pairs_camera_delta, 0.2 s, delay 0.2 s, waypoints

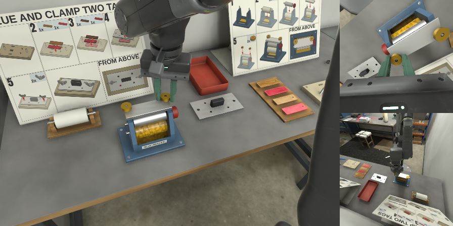R -11 -45 599, -3 69 73, -99 -10 6, 25. Base. Camera 535, 2 -69 -72

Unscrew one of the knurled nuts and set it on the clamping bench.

position x=+0 y=-2 z=-2 rotation rx=+1.2 ry=-34.3 rz=-36.1 grip=-25 | base forward=+0 left=+0 turn_left=+0.0
